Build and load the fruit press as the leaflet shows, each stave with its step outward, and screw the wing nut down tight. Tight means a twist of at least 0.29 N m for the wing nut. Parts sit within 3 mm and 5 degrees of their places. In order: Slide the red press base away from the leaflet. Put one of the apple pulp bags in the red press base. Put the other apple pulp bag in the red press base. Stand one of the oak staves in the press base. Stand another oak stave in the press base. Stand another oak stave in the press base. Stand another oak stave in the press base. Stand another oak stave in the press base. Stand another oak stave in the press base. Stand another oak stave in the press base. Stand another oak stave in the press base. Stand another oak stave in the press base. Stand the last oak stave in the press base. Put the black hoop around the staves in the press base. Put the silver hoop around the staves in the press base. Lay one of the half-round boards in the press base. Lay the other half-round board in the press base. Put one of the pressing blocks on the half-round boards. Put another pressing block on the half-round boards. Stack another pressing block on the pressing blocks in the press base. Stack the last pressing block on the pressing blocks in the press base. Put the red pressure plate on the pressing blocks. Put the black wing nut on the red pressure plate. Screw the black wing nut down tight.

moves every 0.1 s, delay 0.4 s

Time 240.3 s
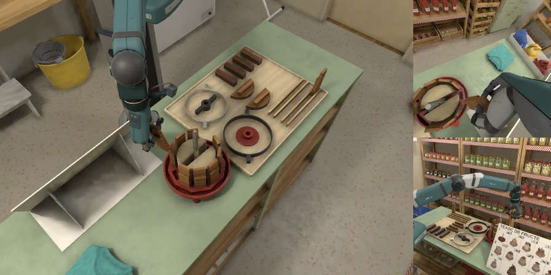C556 R460683372534586538456550425008t518531607i518561608m506545563e446617464

R510536505499511498500
R509526507
R508520506
R505512503500499500500
R503505501
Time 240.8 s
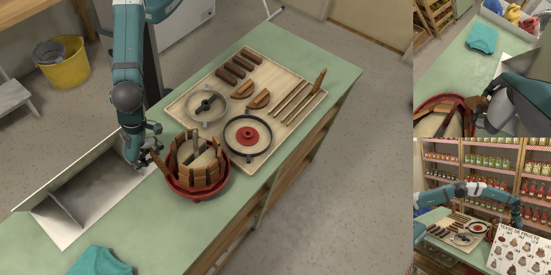C556 R460705368552583519432554450008t518531607i518561608m506545563e446623462

hold
hold
R504503502
R507507504499500500500
R510509505
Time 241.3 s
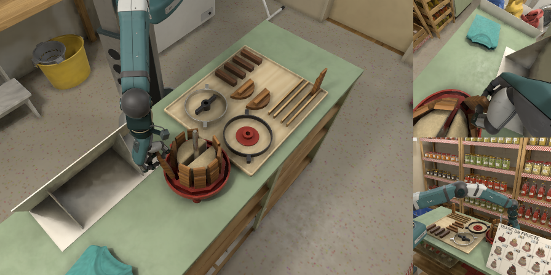C556 R463711370552583519433554450008t518531607i518561608m506545563e447624462

R510510505499500500500
R506510503
R502508501
R501505500
hold
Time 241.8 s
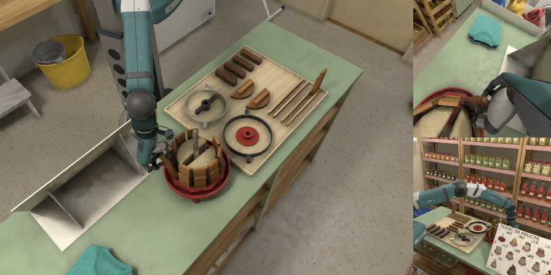C556 R466714372552583518433554449008t518531607i518561608m506545563e449623462

R500501500
R500501500
hold
R498500502
R496499504
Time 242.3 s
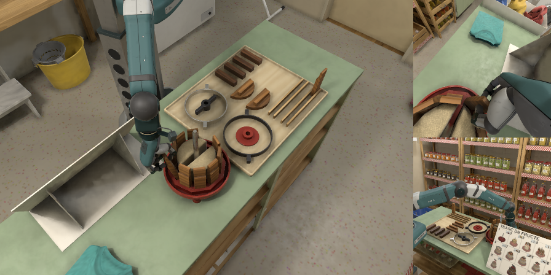C556 R467716372553583518433554449008t518531607i518561608m506545562e449624462

R495499503
R495500500
hold
R499501499
R501503500
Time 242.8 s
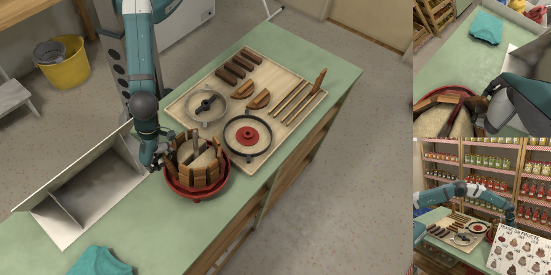C556 R465716373552583518433554449008t518531607i518561608m506545563e448622462

R502505501
R502504501
hold
hold
R504503499502501500500t499505497
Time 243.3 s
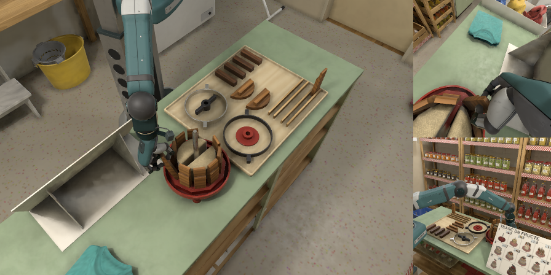C556 R465717372552583518433553449008t518531607i518561608m506545562e448623462

R507505498505502500500
R510506497507503500500
R510506497507503500500
R510507498507502500500
R510508500506502501500
R510507502
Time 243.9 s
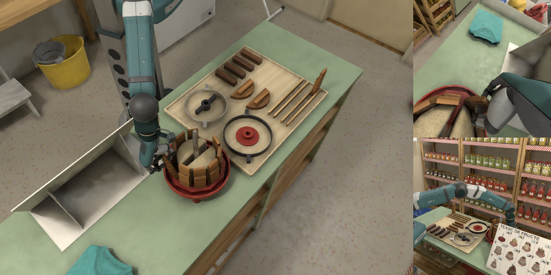C556 R467717372553582520432555452008t518531606i518561607m506545562e449629460

R509506503501500500500
R507506503499500500500
R506506503
hold
hold
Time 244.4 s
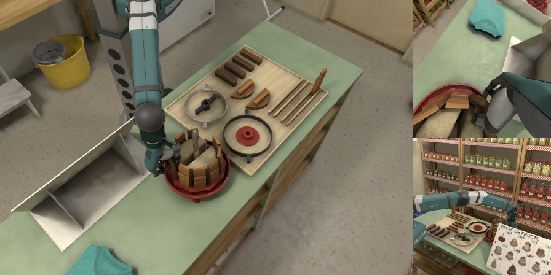C556 R471719371553581525430559459009t518530607i518563607m506545562e451638459

hold
Rt499505496i500496500
R503501501t500502499i500499500
Rt500499500i500501500
R502501501t500497500i500503500
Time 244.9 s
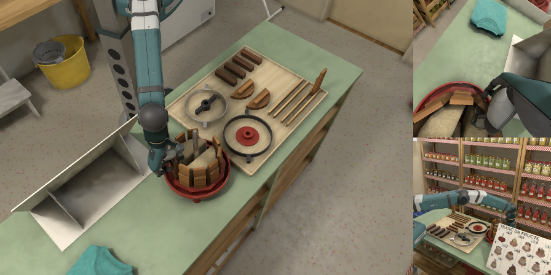C556 R472721372554581524430559459010t518529608i518563607m506545562e452637459

Ri500502500
Ri500501500
R500499500t500500499m500499504
R500492500t500501499i500501501m500499506
R500483500m500500507
R500471500500498500500m500500506
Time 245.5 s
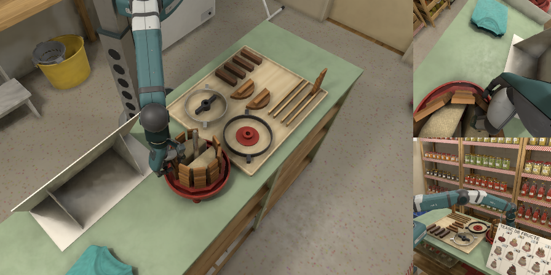C556 R473721372553581525430559459015t518526608i518566607m506545562e452637459

R501461499499495500500m500500505
R503452499498487501500m500500504
R507447500498479501500i499500500
R514449502498471502500m500500501
R522457505498467502500
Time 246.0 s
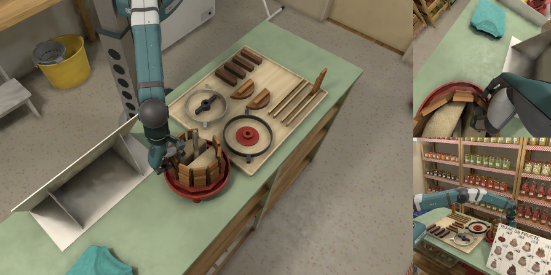C556 R473713372553581525431558457014t518527607i518566608m506544571e452631460

R529467508498465503500
R533474510497464503500
R535483514498464503500
R537491517498465503500
R539497521499465503500
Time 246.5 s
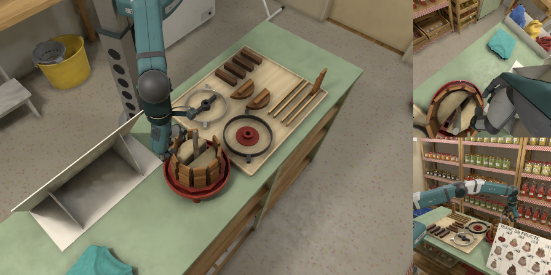C556 R479689373536584542456554429014t518527607i517567608m506544574e456625462

R540500524499465503500i500501500
R539501526499465503500
R538501528500465503500t500499499i500501500
R538502528500465503500i500501500
R539504527499464503500t500498500i500502500
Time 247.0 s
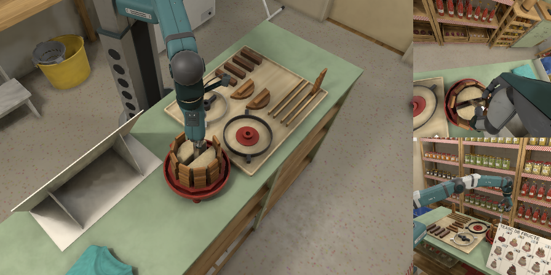C556 R496683382500586551505551414014t518527607i517567608m506544574e466621466

R538505527499464503500t499499500
R537505529499465503500t499498500
R536504530499465503500
R535504531499465503500t500498500i500501500
R535505530499465503500
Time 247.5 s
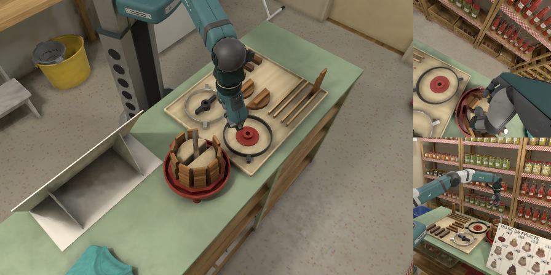C556 R514684396466586538553551432016t518525606i517569608m506544574e476615473

R536505529499465503500i500502500
R535505529499465503500t500499500
R534504529499465503500t500498500
R534503529499465502500
R535503530499465502500i499502500
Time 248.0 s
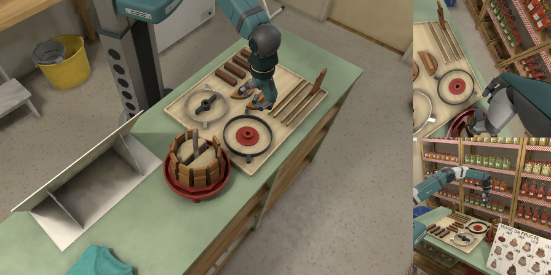C556 R532687410446584508581554475019t517523606i517570608m506544574e486611481

R533505530499465502500
R531506530499465502500t499498500
R531506530499465502500i500501500
R531505530499465502500i500502500
R531506528499465502500t500499500i500501500
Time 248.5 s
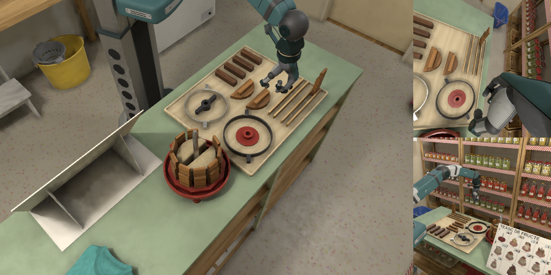C556 R550689423449582472578557526022t517521606i517572608m506544574e495610490

R531506527499465502500i500501500
R531506527499465502500
R531505528499464502500
R531504528499464501500
R531503528499465501500
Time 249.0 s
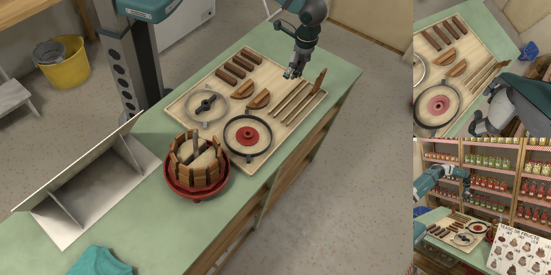C556 R567691437473579445545561565025t516519606i516575608m506544574e503611498

R530504528499465501500
R530506528499464501500
R532507527499464501500
R534509527499465501500
R534515528499466501500
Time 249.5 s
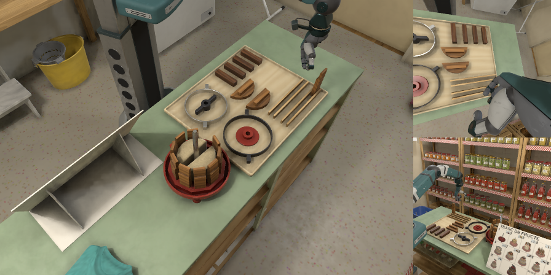C556 R584694451509578438496563578026t516519606i516575608m506544574e509615505

R531521528499468501500
R523527520499476501500
R514530511499486500500
R507528503500494500500
R503522500
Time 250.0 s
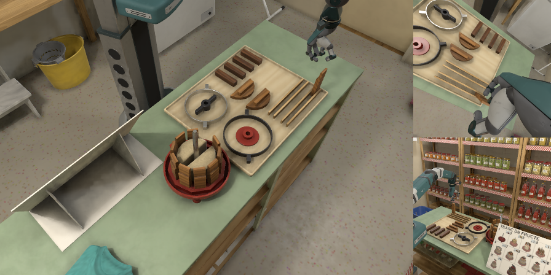C556 R602699466543577453450563559026t516519606i516575608m506544574e517626511

R501513500
R500505500500500499500
hold
hold
R499505500
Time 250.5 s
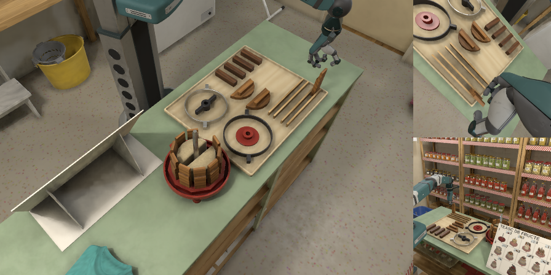C556 R608712471550578462439563549026t516519606i516575608m506544574e520638512

R499512500
R499519500
R500523500
R499523500
R499520500t500504500i500496500
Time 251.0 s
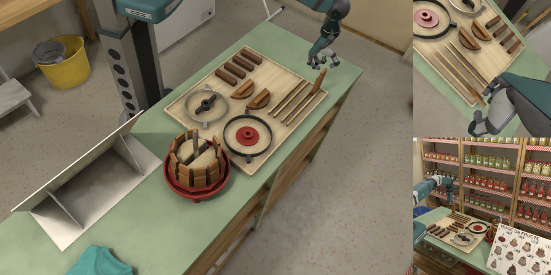C556 R608714471550577461440563549026t516519606i516575608m506544574e520638512

R499515500t500502500i500498499
R499510501t500503500i500496500
R499505501t500500499i500499500
Rt500502500i500498500
Rt501500500i500498499
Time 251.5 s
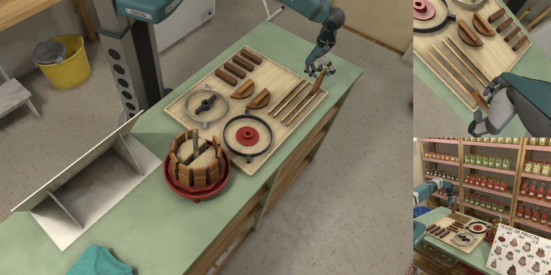C556 R607725471550577461440563549023t516521606i516573608m506544574e521644511

Rt501503501i501497500
Rt500501500i500499500
Rt500503499i500497499m500500498
R500500501t500499500i500499500m500499500
Rt500502500i500497500m500500499
R500500500t500504501i500496501m500500501
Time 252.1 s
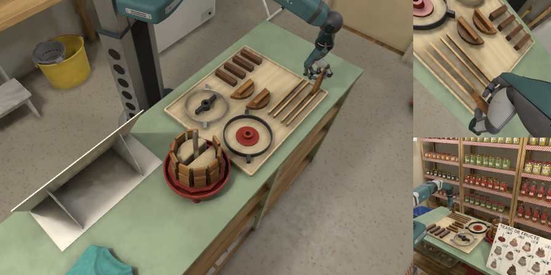C556 R607727471550577461440564549018t517524606i517569607m506544574e521644511

hold
Rt500499500i500500501
Rt500501499i500498499
Rt501504498i501496498m500500497
hold
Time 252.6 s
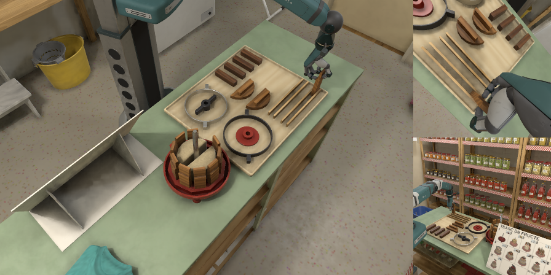C556 R607727471550577461440563549013t517526607i517566608m506544574e521644512

Rt501506498i501495498m500500497
Rt500505498m500500497
Rm500500497
Rm500500497
R500500500m500500497
R499498502500499500500
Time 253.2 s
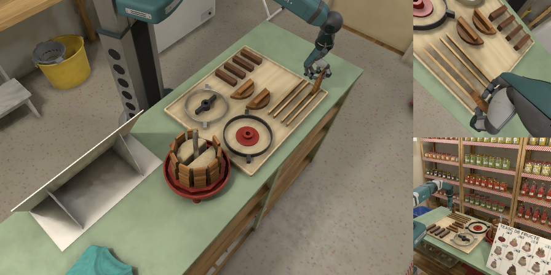C556 R607727471550577461440563549012t518527606i518565607m506544570e521644512

R497495504500499501500m500500497
R496492504501499503500
R495491504502499505500
R495492505502499506500t500504499i501495499m500501498
R494492505502499505500
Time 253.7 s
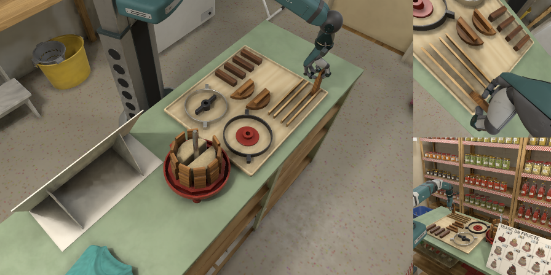C556 R606726472550578462439563548011t518528606i518565607m507544565e521642512

R495489504501499503500t500504499m500501499
R497485502501500502500t500504499i500496499
R497480500t500505498
R495476498500502501500i500496499
R485472491500505500500
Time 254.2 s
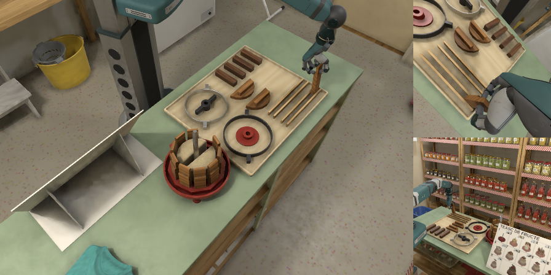C556 R603721475544583465433556549009t517530606i518562607m506545563e521642512

R473472483500508501500
R459476473500512501500
R449482467500516502500
R444487465500518502500
R444490466500519502500
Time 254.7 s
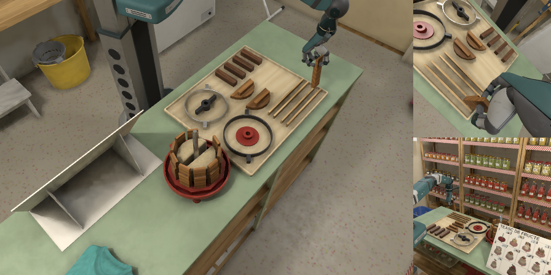C556 R597709471541583463436555553008t518531606i518562607m506545563e517627511

R444493465500519502500
R443494463501520502500
R443495463501521503500
R444495463501521502500
R445493463501521502500
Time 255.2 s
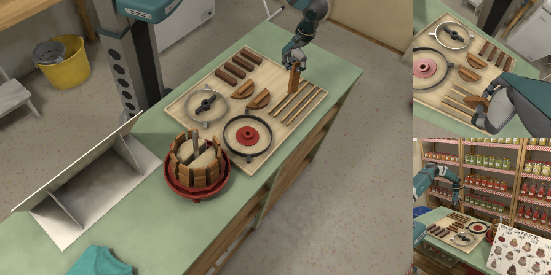C556 R569703453526584452454554570008t518531606i518562607m506545563e503607503

R445492463500521502500
R446493463500522502500
R445495463501522502500
R446497462501522502500
R448500461500521502500
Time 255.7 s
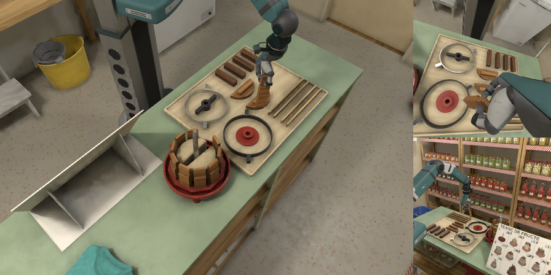C556 R539700434504585447481553583008t518531606i518561607m506545563e490600494

R453506463500519501500
R461512467500516501500
R473518475500511501500
R484522482500506501500
R493521488500503500500
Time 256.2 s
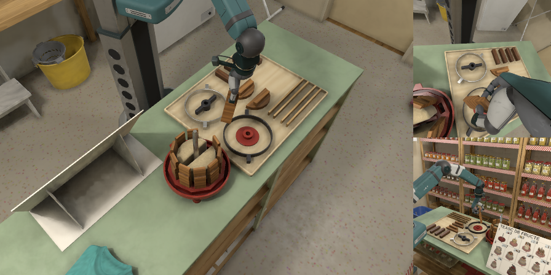C556 R511699414482585451512552585008t518531606i518561607m506545563e478602483

R497518492500502500500
R499510496
hold
hold
hold
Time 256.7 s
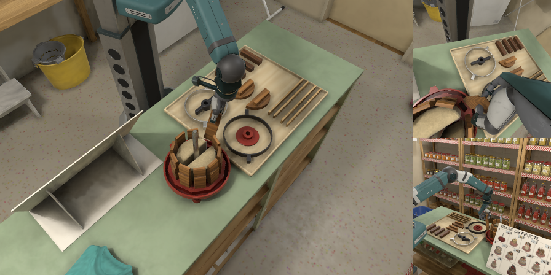C556 R502709405476585454521551583008t518531606i518561607m506545563e476611475

R498504495499501500500
R496508490499503500500
R494510488499504500500
R495511489499503500500
R497510493499502500500
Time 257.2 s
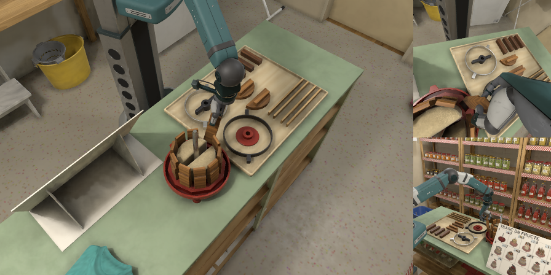C556 R501710404475585453522552583008t518531606i518561607m506545563e476612474

R499509497
R500505499
hold
hold
hold
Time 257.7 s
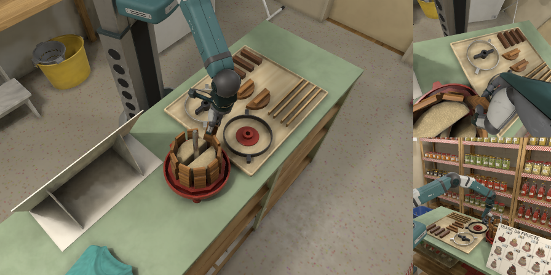C556 R499716399473585454526552581008t518531606i518561607m506545563e475618471

R503501500
R506499500
R507499502
R505501504
R502501504
hold
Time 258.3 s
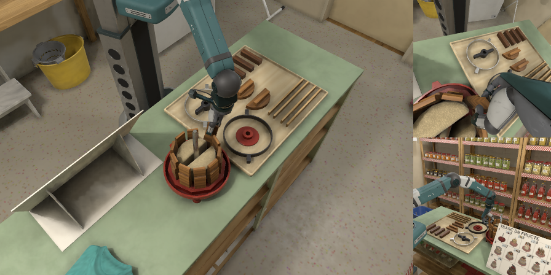C556 R500716399473585454526553581008t518531606i518561607m506545563e476618471

R499503499
R498505498
R498504498
R499502499
R499502500
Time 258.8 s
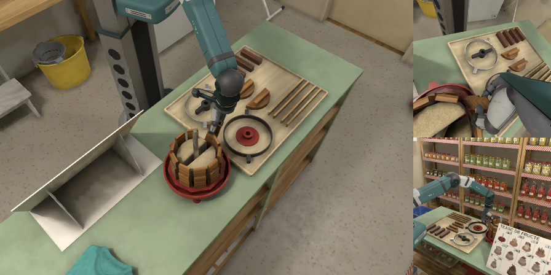C556 R501716400473584454526553581008t518531606i518561607m506546563e476618471

hold
hold
R497503499498501499500
R493504499496502498500
R492504499496502498500
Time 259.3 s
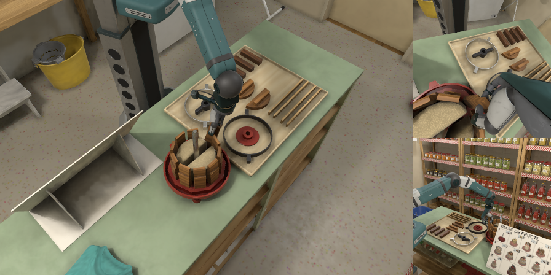C556 R501717400473584454526553581008t518531606i518561607m507545563e476619471

R493504498496502498500
R493506497496502498500
R493506497496502498500
R494506496498501499500
R496505494501501500500
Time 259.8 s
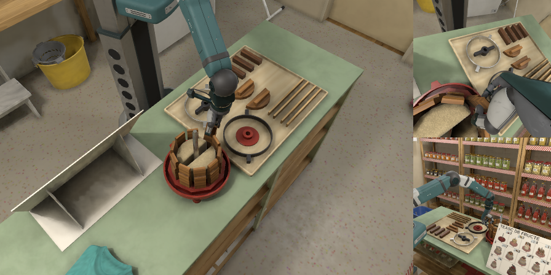C556 R498718399474583450529556577008t518531607i518562606m507545563e474615472

R497505494502500501500
R497504495502500501500
R498503497
R499502498
hold
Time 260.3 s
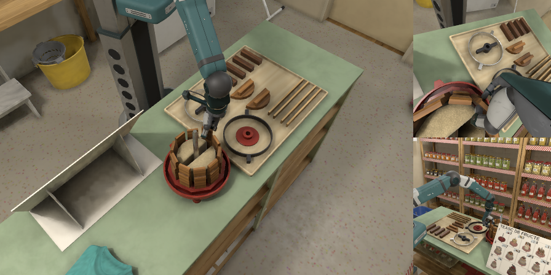C556 R496720397473582449531557576010t518530608i518563606m507545563e473616471

hold
R500500500500500500500
hold
hold
Rt499506495i501495500
Rt499505496i501496500
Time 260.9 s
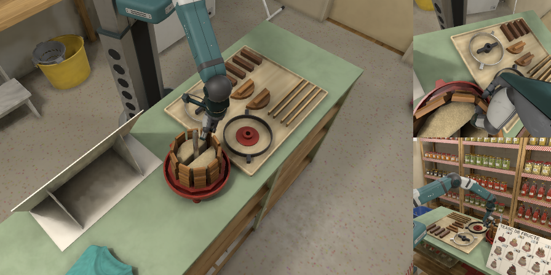C556 R495721397473583451531556577010t518529608i518563606m507545563e473618470

Rt499502498i500498500
Rt500499500i500501500
Rt500497500i500503500
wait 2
R500499500t499500499m500499505
R500493499i499500501m500498507
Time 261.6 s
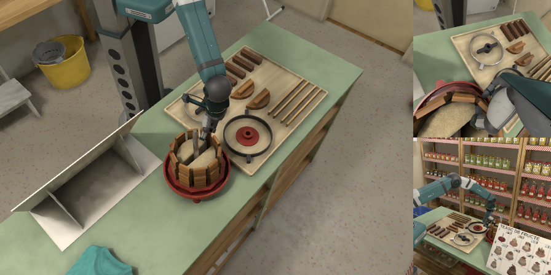C556 R495721397473583451531556577012t518528608i518564606m507545563e473618470

R500486499499500500500m500498508
R500481499m500500506
R499481501m500501504
R499487501t500501499i500501500
hold
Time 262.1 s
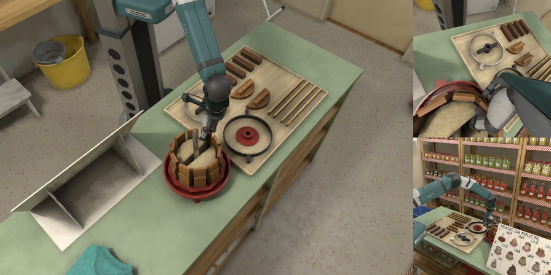C556 R495718396473582450531556577013t517526607i517566607m507543570e472616471

Rm500500501
hold
hold
R500497500500500500500e500497500
R500490500e500491500
R500482500e500483500
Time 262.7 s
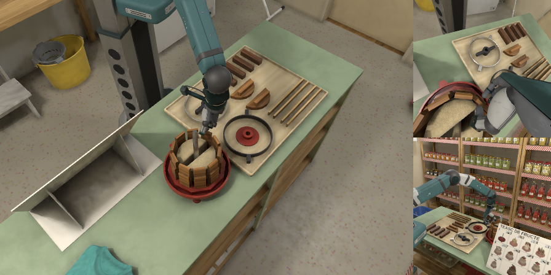C556 R495713397473582450531556576013t517527606i517567607m507544574e472613472

R500476500e500478501
R500474500e500476501
R500475500e500477501
R500477500e500478500
R500479500e500479500
